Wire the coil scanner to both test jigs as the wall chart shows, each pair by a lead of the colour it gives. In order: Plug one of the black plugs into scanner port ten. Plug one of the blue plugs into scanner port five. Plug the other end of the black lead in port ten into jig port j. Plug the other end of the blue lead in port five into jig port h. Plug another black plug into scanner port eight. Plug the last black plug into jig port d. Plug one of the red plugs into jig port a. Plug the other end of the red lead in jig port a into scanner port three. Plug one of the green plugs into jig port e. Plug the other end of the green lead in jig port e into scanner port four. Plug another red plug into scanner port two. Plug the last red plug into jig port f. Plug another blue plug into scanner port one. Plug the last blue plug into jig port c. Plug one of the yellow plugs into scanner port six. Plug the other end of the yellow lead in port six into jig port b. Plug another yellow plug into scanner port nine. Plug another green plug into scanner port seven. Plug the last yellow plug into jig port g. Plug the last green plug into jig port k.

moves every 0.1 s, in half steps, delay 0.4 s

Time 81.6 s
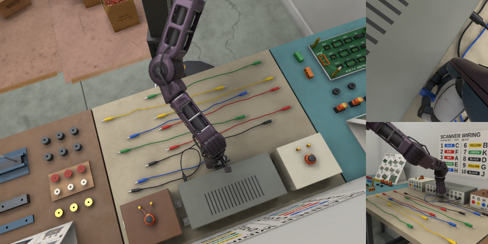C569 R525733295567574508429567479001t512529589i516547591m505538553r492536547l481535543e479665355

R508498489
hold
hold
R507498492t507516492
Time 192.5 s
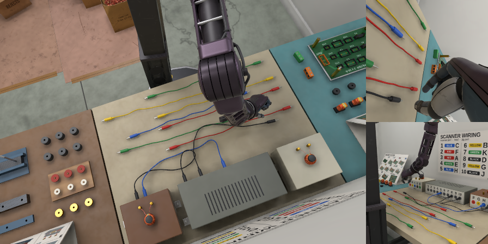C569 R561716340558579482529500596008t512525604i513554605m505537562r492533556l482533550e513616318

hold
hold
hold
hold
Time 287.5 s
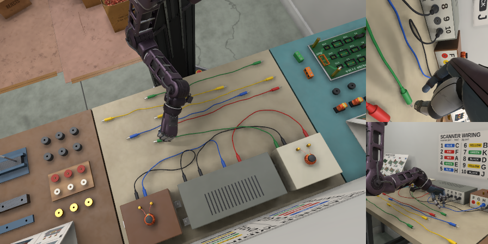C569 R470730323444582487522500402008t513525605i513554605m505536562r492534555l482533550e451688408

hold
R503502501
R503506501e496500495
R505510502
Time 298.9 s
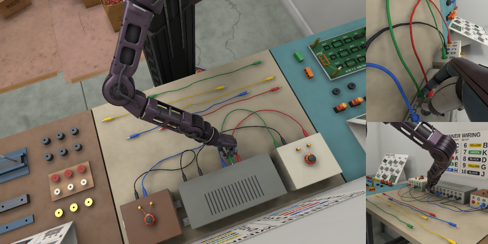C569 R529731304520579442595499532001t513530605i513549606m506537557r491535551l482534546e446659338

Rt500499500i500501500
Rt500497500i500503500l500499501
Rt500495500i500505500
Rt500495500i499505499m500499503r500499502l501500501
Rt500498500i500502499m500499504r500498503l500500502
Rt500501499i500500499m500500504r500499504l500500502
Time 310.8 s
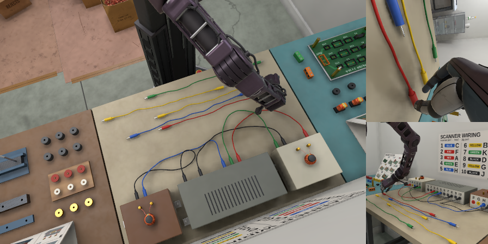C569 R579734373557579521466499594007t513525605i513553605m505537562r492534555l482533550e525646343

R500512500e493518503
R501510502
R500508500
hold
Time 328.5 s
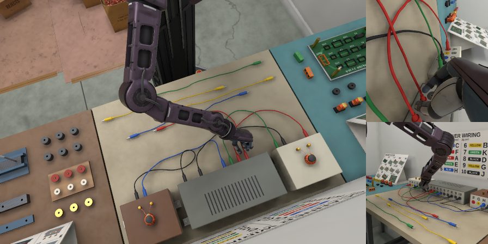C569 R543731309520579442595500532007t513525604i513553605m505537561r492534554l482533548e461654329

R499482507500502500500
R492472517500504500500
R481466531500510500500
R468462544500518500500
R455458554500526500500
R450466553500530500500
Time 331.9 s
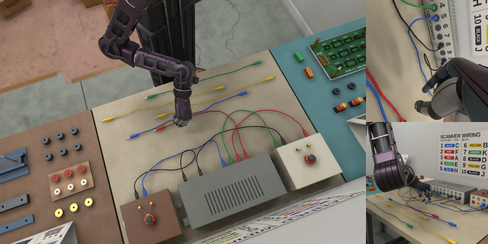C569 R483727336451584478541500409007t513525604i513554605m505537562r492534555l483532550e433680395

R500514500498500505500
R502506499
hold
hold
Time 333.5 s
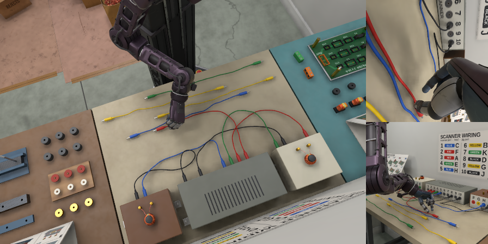C569 R476734337442579481531500405007t513525604i513554605m505537562r492534555l483532550e439683405

R503510501
R503508501
R503506501
hold
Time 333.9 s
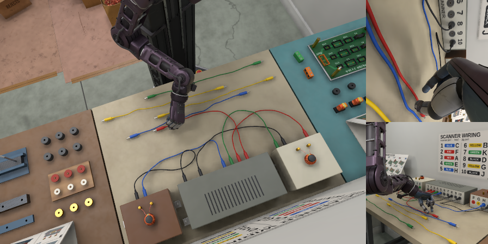C569 R476736337441579481531500405007t513525604i513554605m505537562r492534555l483532550e440684406

R503502501
hold
hold
hold
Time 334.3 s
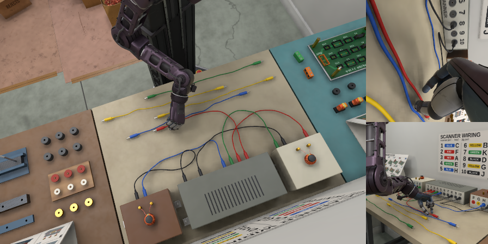C569 R476738337442579481531499405007t513525604i513554605m505537562r492534555l483532550e441684407

hold
R503502501
R503504501
R502504499
Rt501503499i501497499
Rt501507498i501492498m500500498r500500498l500500498
Rt501510497i501490497m500500497
R501504502t501508498r500500497
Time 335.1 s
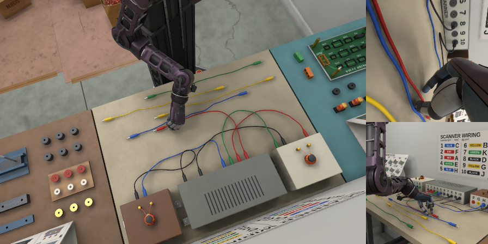C569 R476738337442579481531499405007t512525604i513554605m505537562r492534555l483532550e441684407

Ri501493498m500500497l501500498
Rt499492503i499506502m500500502r500500502l500500501
Rt499490503i499508502m500500502r500500502
Rt499490503i499508502m500500502
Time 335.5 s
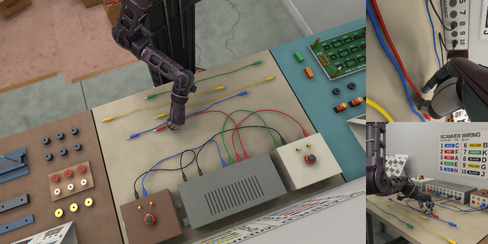C569 R476738337442579480531499405001t513530603i513550604m505537561r492534554l482532549e441684406

Ri499508502m500500502r500500501
R497502499t501496501i499508502
R493502499i499508502
R488502497i499507501
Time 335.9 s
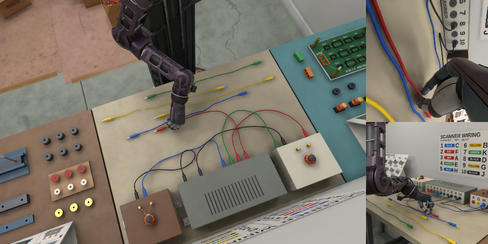C569 R476738337442579480531499405001t512529604i513549604m505537561r492534554l482532549e441684407

R486502498
R484502499t501500500
R487500500i500501500
R487500500t502500500i500499500
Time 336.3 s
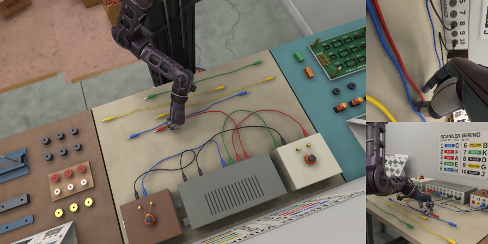C569 R476738337442579481531499405009t512524605i513554606m505537563r492534555l482532550e440684407

R488500497i500497500
R488502497t501500500i500496500
R488502494t501501500
R488500494i501497499
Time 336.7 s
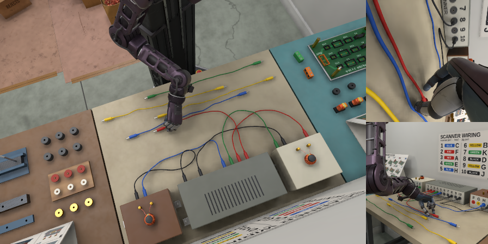C569 R473738337442579481531499405011t512524605i512558606m505537563r492534555l482532550e439683407

R487500495
hold
hold
hold
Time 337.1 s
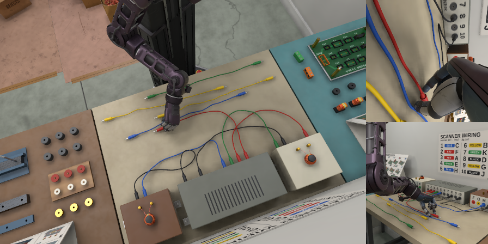C569 R471738336442579481531499405009t513524605i512555606m505537563r492534555l482532550e437682407

hold
Rt500500499
R499502498
R497502499
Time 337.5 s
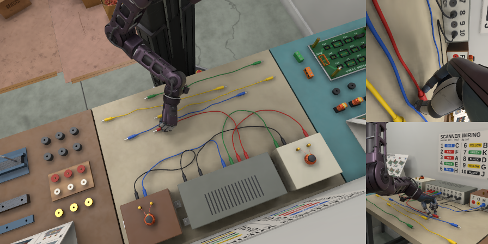C569 R469738335442579481531499405006t513526605i513553605m505537563r492534555l482532550e436681406

R497500499
Ri499501500
Rt499500501
hold
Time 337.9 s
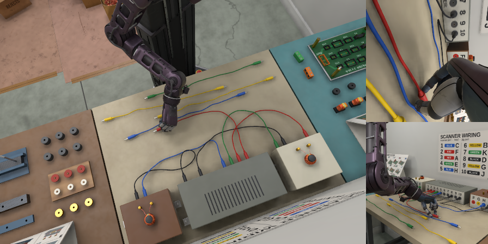C569 R469738335442579481531499405006t513526604i513553605m505537563r492534555l482532550e436681406

hold
hold
Rt500504500i500498500
Rt500505500i500496500
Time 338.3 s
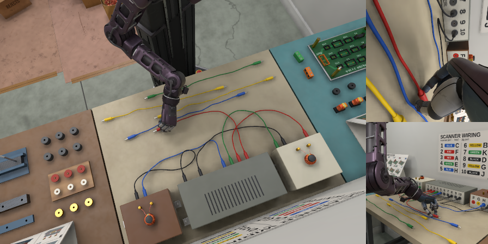C569 R468738335442579481531499405006t513526604i513553605m505537563r492534555l482532550e435681406

Rt500506500
Rt500505500i500496500
Rt501503499
R502502499t501508497i501493497m500500498r500500498l500501499
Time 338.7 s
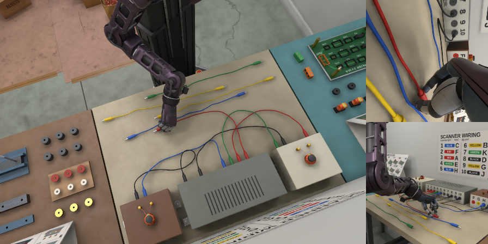C569 R468738335442579481531499405005t512527605i513553605m505537563r492534555l482532550e435681406

Ri501492497m500500497l501500498
Rt501510497i502490497r500500497
Rt501510497m500500497l501500498
Rm500500497r500500498l500500498
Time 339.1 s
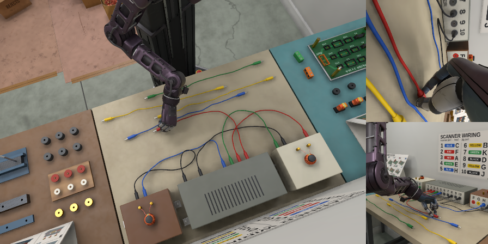C569 R468738335442579481531499405001t512530605i513551606m505537563r492534555l482532550e435681406

Rr500500498l500500498
Rm500500497r500500498l500500498
hold
Ri501490497m500500498r500500498l500501498
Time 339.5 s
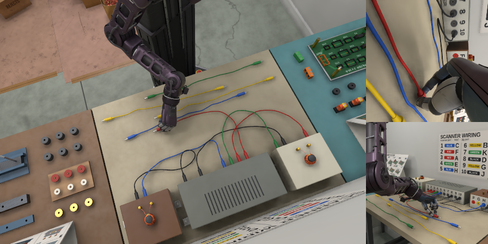C569 R468738335442579481531499405000t512531604i513550606m505537559r492534552l483533547e435681406

Rm500500498r500500498
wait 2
R503494501m500501498r500501499l500501499
R503486501500498500500e504500514
R501474497500494500500e502496519
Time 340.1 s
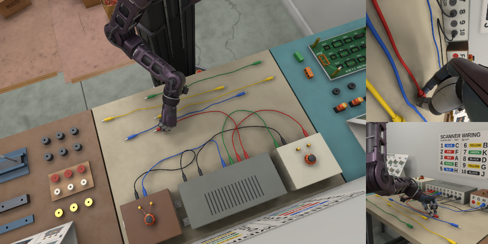C569 R468738335442579481531499405000t512531604i513550606m506537555r492534549l482534544e435681406

R501466493500488500500
R500460487499478503500t501507498i501493497r499501500
R498462481499472503500t501505499i501494498m500499502r499501501l500500501
R498466477500468500500m500499503l500500502
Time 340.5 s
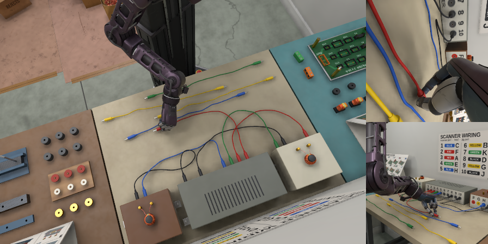C569 R468736335442579480531499405001t512531604i513550606m506538553r492534548l482535543e435681407

R497472475500468500500m500499503r500500502l500499502
R499480474500466500500m500500502
R498490472500466500500
R497496470500468500500
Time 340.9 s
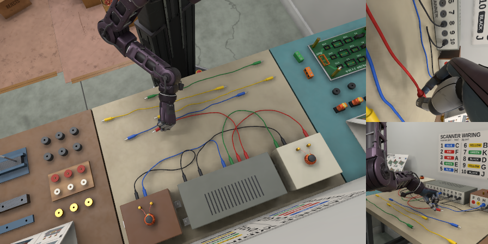C569 R468729332445579472545499411001t512530605i513550605m506538554r491535548l482535543e431678407

R496498469500468500500
R496498469500468500500
R494498469500466500500
R494498469500466500500
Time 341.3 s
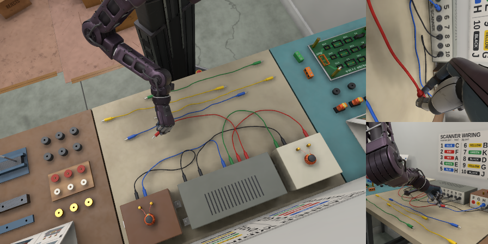C569 R467726327453579461564499423001t512530605i513550605m506537556r491535550l482534545e421670400

R494498469500468500500
R494498469500468500500
R494500469500468500500
R494500469500468500500
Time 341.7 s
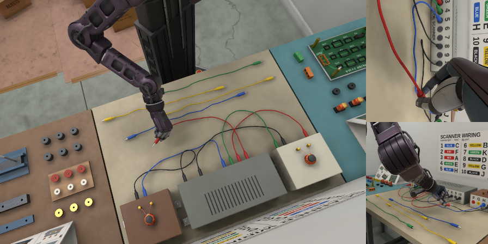C569 R466726321463579451579499439001t512530605i513550605m506537556r491535550l482534545e414663391

R496498469500468500500
R497498470500468500500
R497498470500468500500
R494498469500468500500
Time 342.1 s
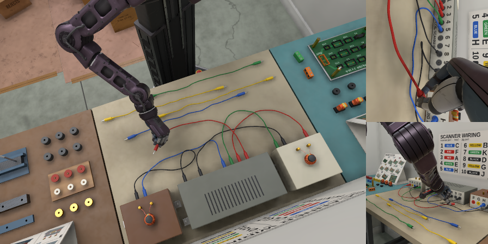C569 R465725314474579444590499457001t512530605i513550605m506537556r491535550l482534545e410655382

R494498469501468502500
R494498468501468502500
R494498468500468500500
R495498467500468500500
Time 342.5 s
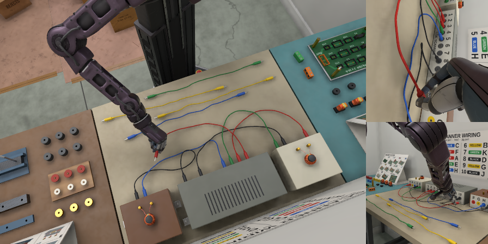C569 R465725309487579440597499477001t512530605i513550605m506537556r491535550l482534545e408648373

R495502467500466500500
R497508461500466500500
R499516456500468500500
R501520455501472502500
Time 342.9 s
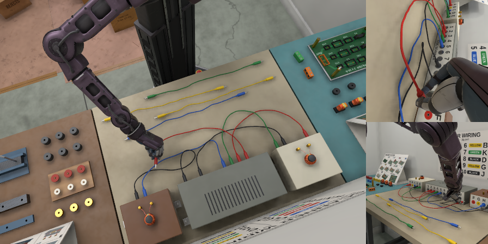C569 R463725302500579439600500499001t513530605i513550605m506537556r491535550l482534545e409644365

R502520457501476502500
R503514465501482502500
R506510471500490500500
R507504477
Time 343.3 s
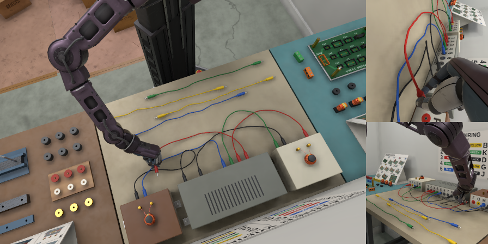C569 R463727295513579440598499521001t513530605i513550605m506537556r491535550l482534545e414644357

R508502483
hold
R504500498
hold
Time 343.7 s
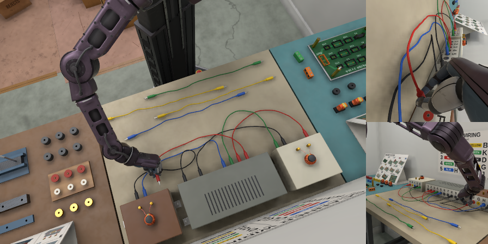C569 R463730288519579442595500531001t513530605i513550605m506537556r491535550l482534545e421649351

Rt500507498
hold
R504500498
R505500496
R506500495500498500500
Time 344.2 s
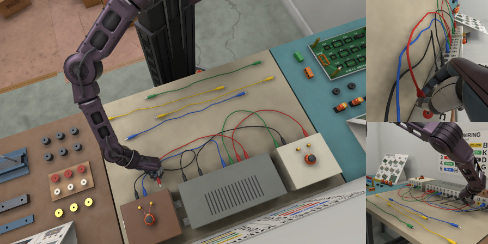C569 R464730286519579442595500531001t513530605i513550605m506537556r491535550l482534545e423650349

R505500496
R505500496
R502500495
R504498494
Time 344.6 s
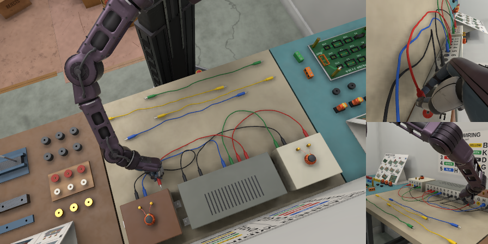C569 R464731285519579442595500531001t512530605i513550605m506537556r491535550l482534545e423651349

hold
R503498496
R503498496
R504498494
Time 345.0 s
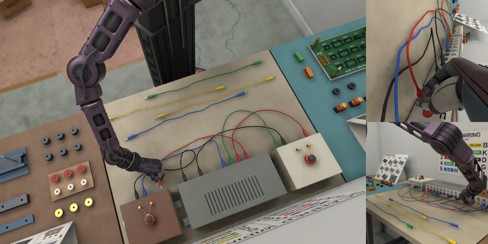C569 R465731284520579442595500532001t512530605i513550605m506537556r491535550l482534545e425651348

R505498496
R505498496
R505498496
R504498494
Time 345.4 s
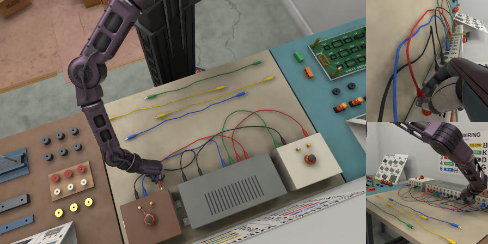C569 R465731283520579442595500532001t512530605i513550605m506537556r491535550l482534545e426652348

hold
R503500496t499507498i501493498
R503500501t499508497i501491497m500500499
Rr500500499l500501499
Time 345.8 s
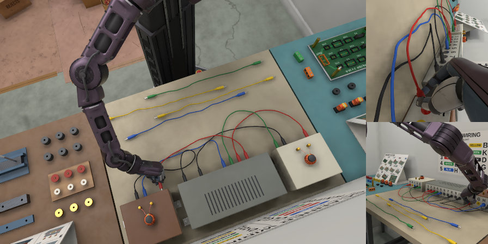C569 R466731282520579442595500532001t513531605i513550605m506537556r491535550l482534545e427652347

R501498502
Rm500500499
hold
hold
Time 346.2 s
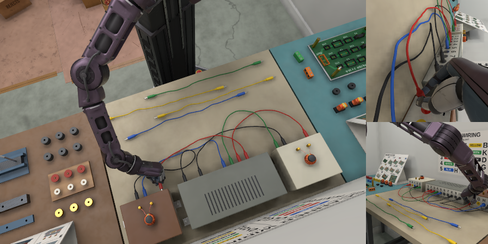C569 R466731282520579442595500532000t513531605i513550605m506537556r491535550l482534545e427653347

Rt500504499i501495499
Rt500501500i500499500
Rt500498500i500502500
Rt500497500i500503500
hold
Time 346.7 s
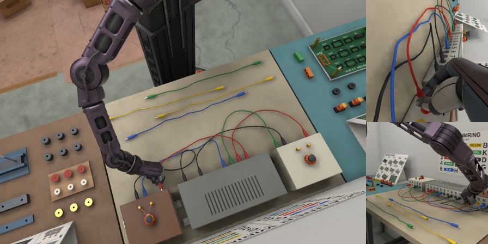C569 R466731282520579442595500532000t512531604i513550605m506537555r491535549l482535544e427652347

hold
Rt500498500i500499500m500500502r500500502l500500501
Rm500498503
R502500504i499499500m500498504l501498503
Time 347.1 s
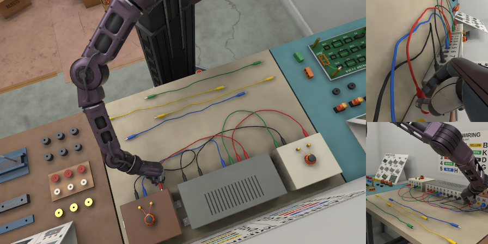C569 R466731282520579442595500532004t512528605i513552606m506537555r491535549l482535544e427652347

R501500506r500500502
R498502510l500499503
R497502512m500500501r500500502
R499502512m500500501l500500501
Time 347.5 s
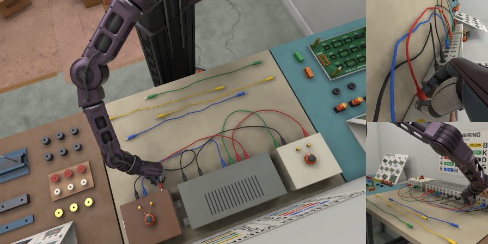C569 R466731282520579442595500532005t512526605i513553606m506536557r491535551l481535545e427652347

R499500512r500500501l501500501
R498500510m500501501
Rm499502502r500500501l500500501
Rm499501502l500500501
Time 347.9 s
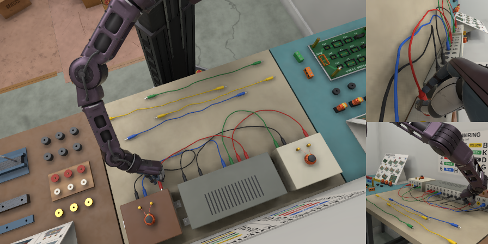C569 R465731283520579442595500532005t512526605i513553606m506535559r492535553l482533548e426652348

R503500501
Rm500500501r500499501
Rm500500501
hold
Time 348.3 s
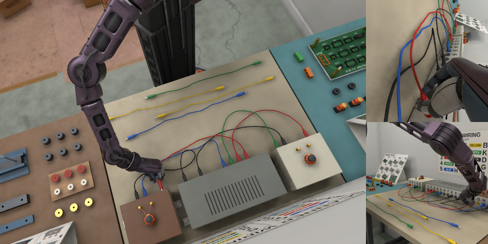C569 R465731284520579442595500532006t512526605i513552606m505536560r492535554l482533549e425652348

Rr500500501
R501498502
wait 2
R502498504t500506500i501493500
R503500505
Ri501493500
Rt500505500i501493499
Rt501503499i501495498
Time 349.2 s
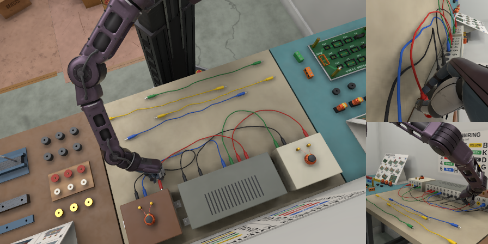C569 R465731284520579442595500532006t512526605i513552606m505536562r492534556l482533550e425652348

Rt501507497i501491496m500500499r500500499l500500499
Rt501514495i502485494m500500497r500500497l500500498
Rl501500498
Rm500500497l501500498
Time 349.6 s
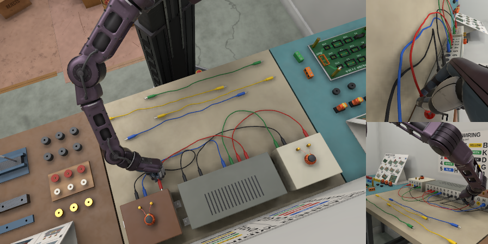C569 R465732285520579442595500532000t512531605i513547606m505536562r492534556l482533550e425652349

R502496499m500500497r500500498l501500498
R503494496r500500498
R503492492
R506490488m500500497r500500498l500500498
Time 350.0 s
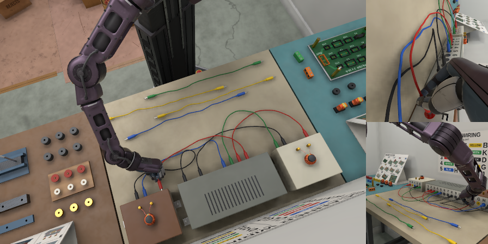C569 R465732285520579442595500532000t512531605i513545606m505536560r492534553l482533548e425652349

R507492486
R507496488
R507498488500502500500m500501498r500501498l500501499
R507498486
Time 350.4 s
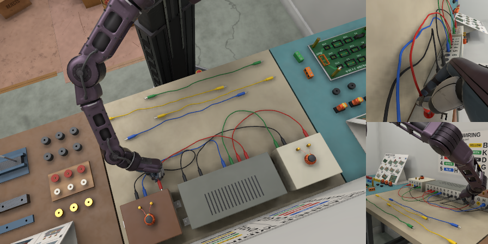C569 R465731285520579442595500532000t513531605i514545606m505536557r492534551l483533546e425652348

R506498484
R507496481
R506496480r500501499l500501499
R508498479
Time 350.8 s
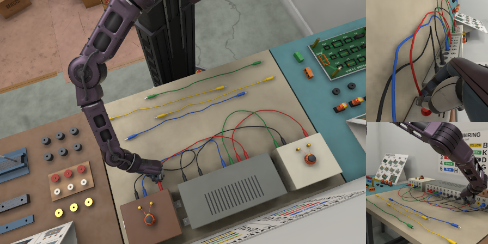C569 R465730283520579442595500532000t513531605i514545606m505537554r492534550l482533544e426652347

R507500481
R506498484
hold
hold
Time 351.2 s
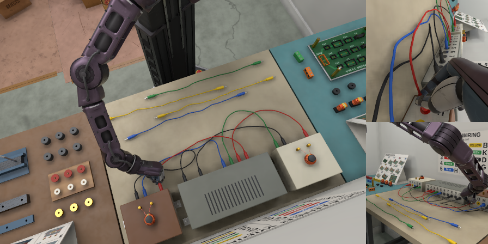C569 R466730282520580443595499532000t515531605i514545606m505537553r492535548l482534544e427652346

R505498487
R504498489
R504498494
R503498496
R501500497
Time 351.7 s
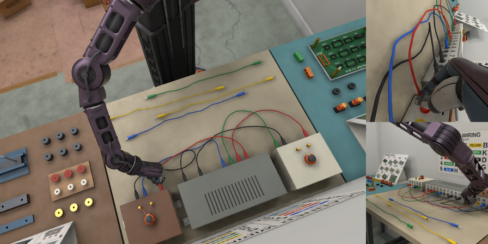C569 R466730281520580443595499532000t515531605i514545606m505537553r492536548l482535543e428653346

R500500500
hold
hold
hold
